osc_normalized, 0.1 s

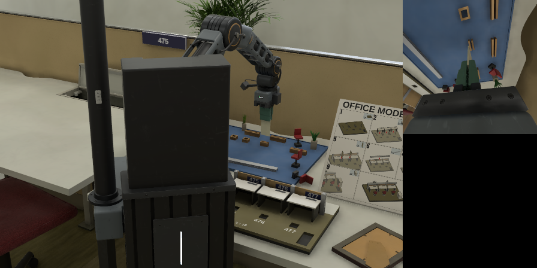R 454 -399 125, 0 -1 -100, 74 -68 1, 2. Base. Camera -1267 136 812, 91 -16 -39, -17 -99 0

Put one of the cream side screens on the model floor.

[-0.079, 0.015, 0.080, 0.001, 0.000, -0.073, 1.00, 0.000, 0.000, 0.000]
